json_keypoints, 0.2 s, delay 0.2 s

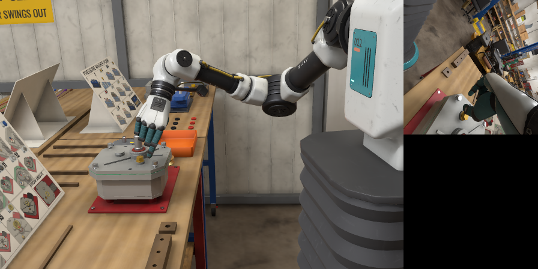R 461 -345 1049, 31 -6 -95, 14 99 -2, 11, tips 15 28 124, 15 66 126, 7 43 70, -10 40 61, -22 40 56. Base. Camera 414 702 1442, -8 -94 -32, -99 10 -4
{"arm": {"points": [423.2, -337.6, 1162.7, 458.8, -360.5, 1049.3, 463.1, -329.4, 1048.7], "thumb": [15.1, 28.1, 124.2], "index": [15.2, 65.9, 125.8], "middle": [6.7, 43.2, 70.1], "ring": [-9.9, 40.5, 61.3], "little": [-22.0, 40.5, 55.6]}, "base": [0.0, 0.0, 0.000]}

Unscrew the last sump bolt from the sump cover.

{"arm": {"points": [468.9, -319.3, 1166.8, 483.7, -360.6, 1054.0, 505.7, -337.9, 1053.0], "thumb": [15.2, 27.6, 124.4], "index": [14.6, 66.3, 125.8], "middle": [6.7, 43.2, 74.3], "ring": [-9.8, 40.4, 64.4], "little": [-21.0, 39.3, 59.4]}}
